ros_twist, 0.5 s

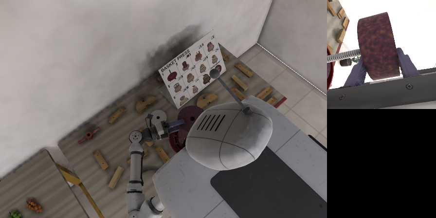R 440 -78 1008, -37 -93 0, 0 0 100, 54. Base. Camera 71 218 2147, 38 -22 -90, -62 -78 -8

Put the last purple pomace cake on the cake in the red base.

twist: {linear: {x: -0.001, y: -0.004, z: -0.105}, angular: {x: 0.00, y: 0.00, z: 0.00}}
gripper: {position: 0.044}
cmd_vel: {linear: {x: 0.000, y: 0.000}, angular: {z: 0.000}}
